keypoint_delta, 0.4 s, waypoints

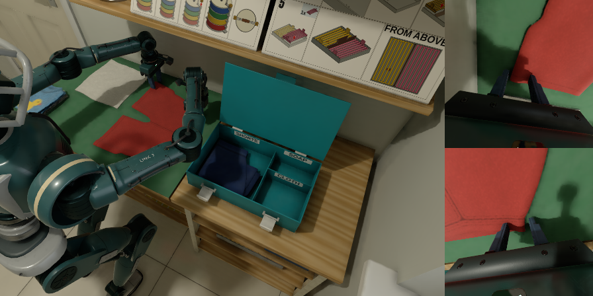R -94 899 799, 0 100 0, 44 0 90, 42. L -289 897 992, 0 100 0, -44 0 -90, 42. Base. Camera 1679, 1 82 58, 100 -1 0

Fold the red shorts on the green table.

R500507500 L501507500 B500500500
